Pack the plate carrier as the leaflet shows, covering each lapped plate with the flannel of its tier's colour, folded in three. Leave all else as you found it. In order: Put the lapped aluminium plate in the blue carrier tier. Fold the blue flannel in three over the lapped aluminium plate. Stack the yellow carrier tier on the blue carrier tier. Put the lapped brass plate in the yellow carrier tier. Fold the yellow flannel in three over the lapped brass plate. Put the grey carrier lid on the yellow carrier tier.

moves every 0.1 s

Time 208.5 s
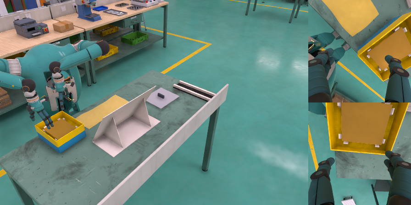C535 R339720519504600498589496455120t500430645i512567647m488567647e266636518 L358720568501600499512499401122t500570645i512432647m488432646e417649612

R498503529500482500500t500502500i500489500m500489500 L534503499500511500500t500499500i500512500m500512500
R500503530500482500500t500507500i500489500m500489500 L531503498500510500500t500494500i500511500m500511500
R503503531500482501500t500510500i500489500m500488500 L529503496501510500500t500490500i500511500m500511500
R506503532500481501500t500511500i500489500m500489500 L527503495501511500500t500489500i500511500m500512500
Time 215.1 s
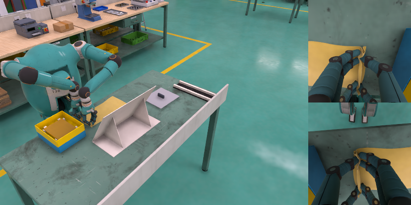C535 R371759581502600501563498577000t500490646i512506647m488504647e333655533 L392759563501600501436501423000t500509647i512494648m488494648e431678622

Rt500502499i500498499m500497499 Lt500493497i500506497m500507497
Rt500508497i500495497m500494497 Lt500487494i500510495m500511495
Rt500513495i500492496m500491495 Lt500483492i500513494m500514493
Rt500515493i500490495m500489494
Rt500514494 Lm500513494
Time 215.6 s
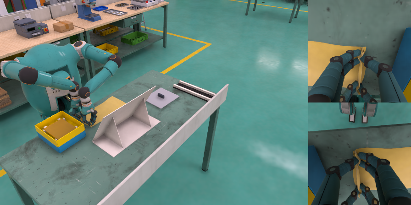C535 R371759581502600501563498577000t500490645i512504646m488503647e333656533 L392759563501600501436501423000t500508646i512496647m488496648e431678622

hold
R499502500 L501501500
R499498500 L501497500
R499494501 L501493500
R499490501 L501489499
R500488501 L501488500
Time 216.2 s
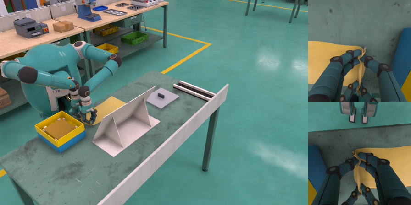C535 R371757581502600501563498577000t500490645i512504646m488503647e333654533 L392756563501600501436501423000t500508646i512496647m488496648e431676622

R500487501 L502488501
R501485502 L503486502
R501482503 L503482503
R501483503 L503483503
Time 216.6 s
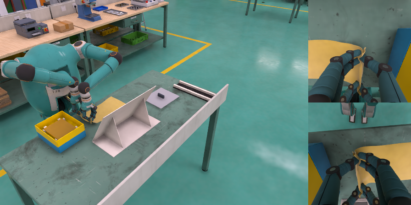C535 R371750582502600501563498577000t500491645i512504646m488503647e331650533 L393750564501600501436501423000t500508646i512496647m488496648e432672624

R501491502 L502491501
R500498501 L501498500
hold
hold
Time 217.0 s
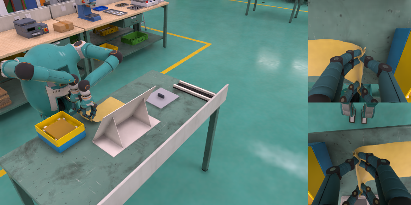C535 R372747582502600501563498577000t500491645i512504646m488503647e330649533 L393747565501600501436501423000t500508646i512496647m488496648e433671625

R500486502499501502500e500488506 L501485501498500501500
R501469504497501503500 L502468502497500502500
R503455506495500504500 L504454503495500504500
R502450506495500505500 L504450505495500505500
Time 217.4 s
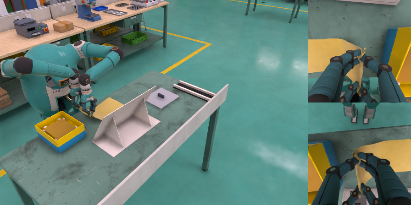C535 R372736583498600497564504577000t500491645i512504646m488503647e330641537 L394736566498600497436496423000t500508646i512496647m488496648e435665630

R503445505494500505500 L505445504495500505500
R503445505494500505500e495471518 L505445504495500505500
R504444505495500505500e496472520 L505445505494500505500
R504443506495500505500e496474520 L504444505494500504500
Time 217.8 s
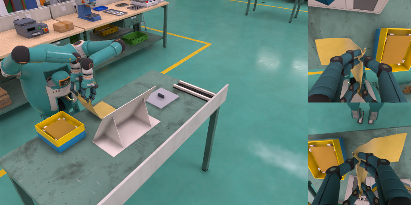C535 R374712585492599489563514576000t500491645i512504646m488503647e327629544 L395713568491599488437485424000t500508646i512496647m488496648e437656640

R503444506494500505500e497477521 L504445505495500504500e500477519
R503444505494500505500e498478523 L505443504495500505500e499477519
R503444505494500505500e498479525 L505442505494500505500
R503446506494501506500e500483525 L505444505495500505500
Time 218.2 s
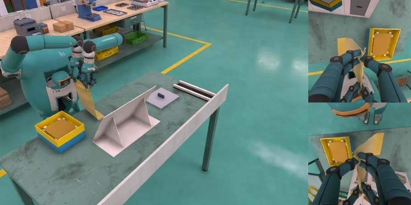C535 R375688587485597481562524575000t500491645i512504646m488503647e326620553 L396689570484597481438475426000t500508646i512496647m488496648e437647647

R503446506494501505500e501484527 L506443503495500505500
R503448505494500505500e502486528 L506445502494500505500
R502447504494500505500e503488529 L505445501494499505500
R500447503494500505500e500488529 L503445500494499505500
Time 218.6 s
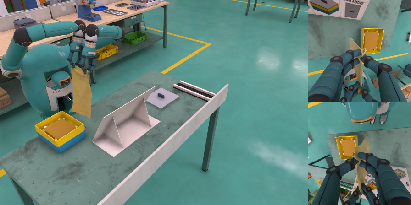C535 R376665589478594473560535572000t500491645i512504646m488504647e326614564 L398666571477594473440465428000t500508646i512496647m488496648e435640651

R495453495495500504500e491483526 L498452494495499504500
R490463486496500504500e482479524 L493463485496500503500
R484476477e477481507 L487477475
R479488471498500501500e474487488 L482490468499499501500
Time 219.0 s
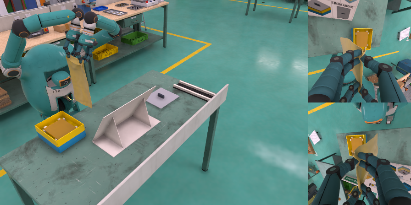C535 R373649584474591468558541570000t500491645i512504646m488504647e320606572 L394649566473591468442458430000t500508646i512496647m488496648e430634646

R477497467499499501500e474492477 L480498465499498500500
R477501466e475497471 L481503465
R477501467e474497474 L481500466
R477500468 L481500466
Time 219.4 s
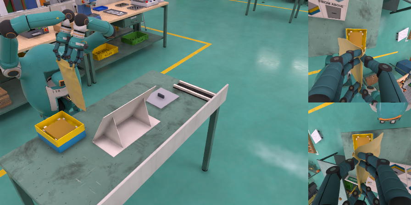C535 R363648570474591467557542571000t500491645i512504646m488504647e309604561 L385649552473591467442458430000t500508646i512496647m488496648e423631633

R477500469500500500500 L482501467500498500500
R478500471 L485501469
R484501478 L489501475
R489501485500500501500 L494501483
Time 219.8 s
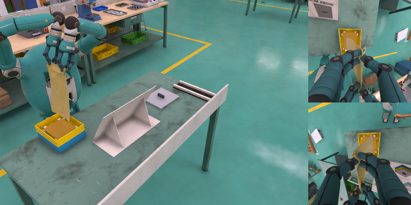C535 R355648558475591467557542571000t500491645i512504646m488504647e300604552 L377649540473591468443458429000t500508646i512496647m488496648e414630622

R494501493 L500500491
L503500495
hold
hold
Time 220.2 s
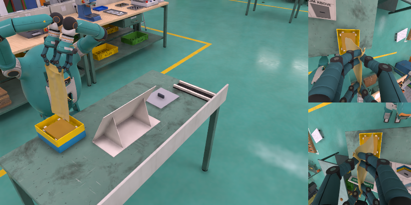C535 R354648556474591467556542571000t500491645i512504646m488504647e299605551 L376649538473591467443458430000t500508646i512496647m488496648e412630620

L504501498
hold
hold
hold
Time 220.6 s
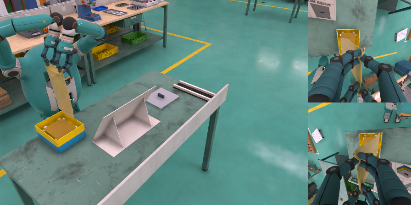C535 R354648556474591467556542571000t500491645i512504646m488504647e299605551 L376649538473591467443458430000t500508646i512496647m488496648e413630620

hold
hold
hold
hold
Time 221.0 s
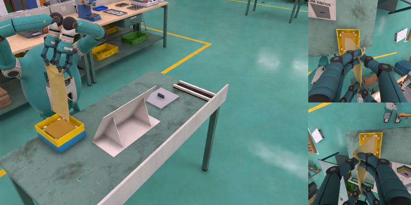C535 R354648556474591467556542571000t500491645i512504646m488504647e299605551 L376649538473591467443458430000t500508646i512496647m488496648e413630620

hold
hold
hold
hold
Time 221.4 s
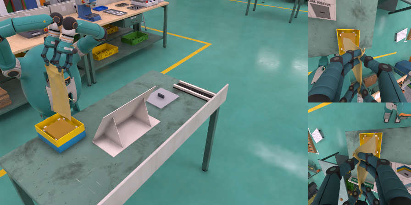C535 R354648556474591467556542571000t500491645i512504646m488504647e299605551 L376649538473591467443458430000t500508646i512496647m488496648e413630620

hold
hold
hold
hold
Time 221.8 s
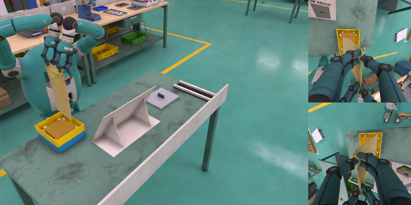C535 R354648556474591467556542571000t500491645i512504646m488504647e299605551 L376649538473591467443458430000t500508646i512496647m488496648e413630620

hold
hold
hold
hold
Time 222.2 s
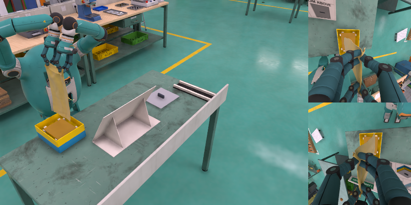C535 R354648556474591467556542571000t500491645i512504646m488504647e299605551 L376649538473591467443458430000t500508646i512496647m488496648e413630620

hold
hold
hold
hold
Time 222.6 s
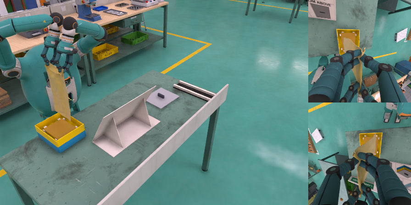C535 R354648556474591467556542571000t500491645i512504646m488504647e299605551 L376649538473591467443458430000t500508646i512496647m488496648e413630620

hold
hold
hold
hold
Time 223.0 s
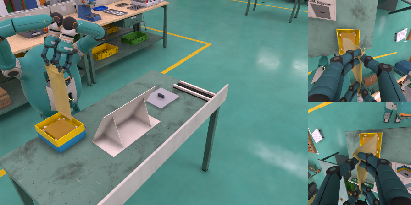C535 R354648556474591467556542571000t500491645i512504646m488504647e299605551 L376649538473591467443458430000t500508646i512496647m488496648e413630620

R501504500 L504501499
R502507500e501499502 L505502501
R502509501 L505504501
R502509501 L504505501
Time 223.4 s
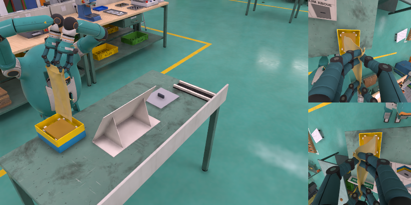C535 R354650556474591467556542571000t500491645i512504646m488504647e299604551 L377649539473591467443458430000t500508646i512496647m488496648e413630622

R501511500500500500500 L504508500500499500500
R501511500 L503508499
R501510501 L503508500
R501509501 L503508500
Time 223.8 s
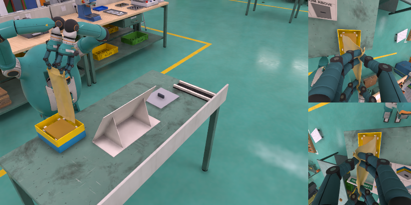C535 R355654556474591467556542571000t500491645i512504646m488504647e300605550 L377652539474591467443458429000t500508646i512496647m488496648e415632622

hold
R500503500 L502502499
hold
hold
